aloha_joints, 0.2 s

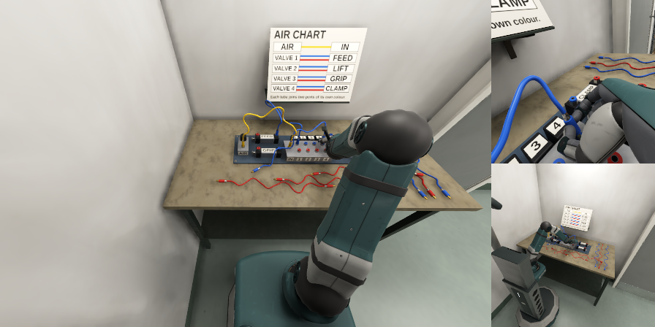R joints 24 28 113 -21 65, 668 -229 924, 74 27 -62, 34 -94 1, 2, tips 19 34 106, 18 57 107, 7 45 62. Torso joints 524. Base. Head 0 49. Camera 18 173 1473, 66 -1 -75, -1 -100 0
[0.417, 0.485, 1.967, -0.370, 1.127, 0.02, 0.019, 0.034, 0.106, 0.018, 0.057, 0.107, 0.007, 0.045, 0.062, 0.524, 0.000, 0.000, 0.000, -0.007, 0.849]

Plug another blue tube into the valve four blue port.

[0.425, 0.474, 1.993, -0.381, 1.126, 0.00, 0.020, 0.053, 0.095, 0.023, 0.037, 0.092, 0.007, 0.045, 0.062, 0.524, 0.000, 0.000, 0.000, -0.008, 0.849]
